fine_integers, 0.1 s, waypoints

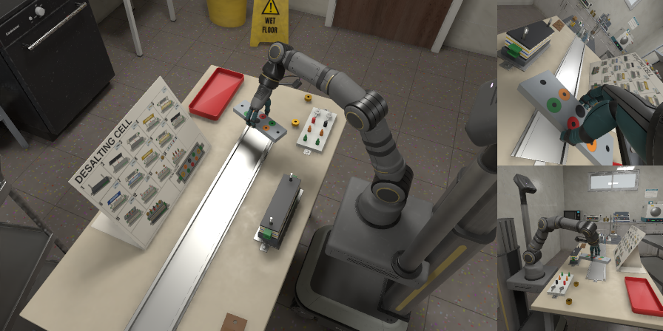R 505 -45 124, 0 0 -100, 33 94 0, 51, tips 14 7 105, 18 71 105, 3 70 105. Base. Camera 189 754 1033, 24 -54 -80, -92 -40 0
50489,-4503,12425,5304,30953,30,5073,1399,708,10498,1756,7063,10532,320,7019,10502,0,0,0

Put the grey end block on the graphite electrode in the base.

47561,-382,14987,9611,29893,31,3645,1462,2673,10271,1714,6169,10484,355,6056,10301,0,-72,-1
